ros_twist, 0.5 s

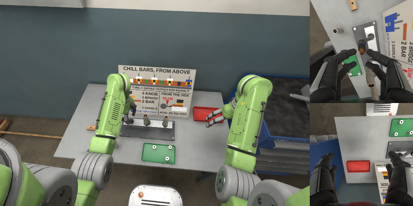R 439 -291 1043, 0 0 -100, 0 100 0, 126, tips 18 -74 147, 18 74 147, -18 74 147, -18 -74 147. L 469 180 985, 0 0 -100, 96 -29 0, 23, tips 18 20 147, 18 -19 146, -18 -20 147, -18 20 147. Base. Head 5 55. Camera 105 6 1650, 57 5 -82, 9 -100 0

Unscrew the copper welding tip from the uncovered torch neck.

right_twist: {linear: {x: 0.000, y: 0.000, z: 0.000}, angular: {x: 0.00, y: 0.00, z: 0.00}}
right_gripper: {position: 0.126}
right_thumb: {thumb_x: 0.000, thumb_y: 0.000, thumb_z: 0.000}
right_index: {index_x: 0.000, index_y: 0.000, index_z: 0.000}
right_middle: {middle_x: 0.000, middle_y: 0.000, middle_z: 0.000}
right_ring: {ring_x: 0.000, ring_y: 0.000, ring_z: 0.000}
left_twist: {linear: {x: -0.011, y: 0.004, z: 0.000}, angular: {x: 0.00, y: 0.00, z: -0.72}}
left_gripper: {position: 0.023}
left_thumb: {thumb_x: 0.000, thumb_y: 0.000, thumb_z: 0.000}
left_index: {index_x: 0.000, index_y: 0.000, index_z: 0.000}
left_middle: {middle_x: 0.000, middle_y: 0.000, middle_z: 0.000}
left_ring: {ring_x: 0.000, ring_y: 0.000, ring_z: 0.000}
cmd_vel: {linear: {x: 0.000, y: 0.000}, angular: {z: 0.000}}
head: {pan: 0.00, tilt: 0.00}
